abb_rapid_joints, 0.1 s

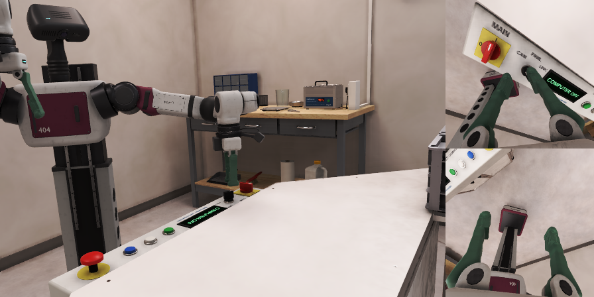R joints 112 5 9 -156 115 -157, 527 21 1118, 0 0 -100, 0 -100 0, 100. L joints 14 78 75 -105 100 -98, 370 505 891, 0 0 -100, 100 4 0, 28. Torso joints 680. Camera 1333 350 1166, -97 14 -19, 15 99 -5
T_ROB_R: MoveAbsJ [112.2,4.9,8.8,-156.3,114.9,-157.4], vmax, fine, tool0;
T_ROB_R: g_MoveTo 100.0;
T_ROB_L: MoveAbsJ [13.9,77.7,75.0,-105.1,99.7,-98.5], vmax, fine, tool0;
T_ROB_L: g_MoveTo 27.5;
Set_torso [680.5];

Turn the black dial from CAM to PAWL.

T_ROB_R: MoveAbsJ [112.1,5.0,8.9,-156.3,115.0,-157.4], vmax, fine, tool0;
T_ROB_L: MoveAbsJ [16.4,75.2,75.0,-107.9,101.5,-89.1], vmax, fine, tool0;
